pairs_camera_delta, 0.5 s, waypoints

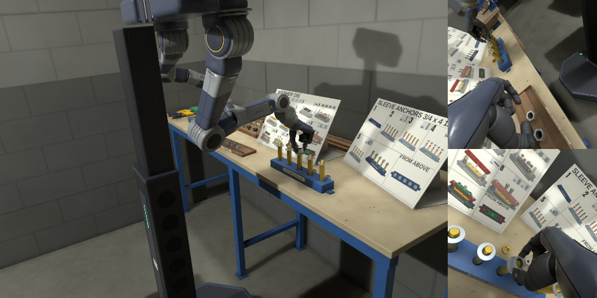R 300 -2 1261, 8 93 36, 90 -22 37, 10, tips 15 30 124, 16 63 125, 7 45 63, -10 42 56, -22 41 51. L 36 -88 1614, 8 93 36, -48 -28 83, 19, tips 17 -23 107, 17 -71 108, 6 -43 74, -10 -40 66, -21 -39 59. Base. Camera 595, -8 -93 -35

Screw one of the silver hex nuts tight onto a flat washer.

R: position x=-1 y=+1 z=+1 rotation rx=-0.2 ry=+5.8 rz=+1.8 grip=+6 thumb thumb_x=+0 thumb_y=-5 thumb_z=+0 index index_x=+0 index_y=+5 index_z=+0 middle middle_x=+0 middle_y=+0 middle_z=+0 ring ring_x=+0 ring_y=+0 ring_z=+0 little little_x=+0 little_y=+0 little_z=+1 | L: position x=+0 y=+0 z=+0 grip=-1 thumb thumb_x=+0 thumb_y=-1 thumb_z=+0 index index_x=-1 index_y=+0 index_z=+0 middle middle_x=+0 middle_y=+0 middle_z=-1 ring ring_x=+0 ring_y=+0 ring_z=-1 little little_x=+0 little_y=+0 little_z=+0 | base forward=+0 left=+0 turn_left=+0.0
